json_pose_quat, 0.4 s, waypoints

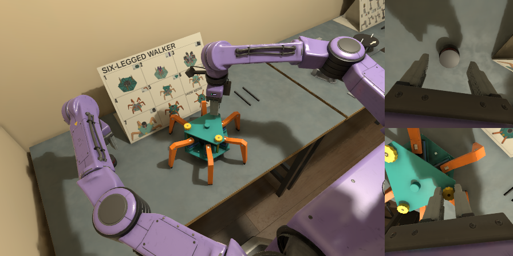R 553 -22 150, -1 -1 -100, 70 -72 0, 23. L 658 368 67, 0 -1 -100, 30 -95 0, 74. Base. Camera 100 361 745, 54 -34 -77, -55 -83 -2
{"right": {"position": [0.553, -0.022, 0.150], "rotation": [0.003, 0.927, 0.376, -0.009], "gripper": 0.023}, "left": {"position": [0.658, 0.368, 0.067], "rotation": [0.002, 0.988, 0.153, -0.003], "gripper": 0.074}, "base": [0.000, 0.000, 0.000]}

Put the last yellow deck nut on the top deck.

{"right": {"position": [0.553, -0.022, 0.138], "gripper": 0.012}, "left": {"position": [0.657, 0.368, 0.067], "rotation": [0.001, 0.989, 0.151, 0.000]}}
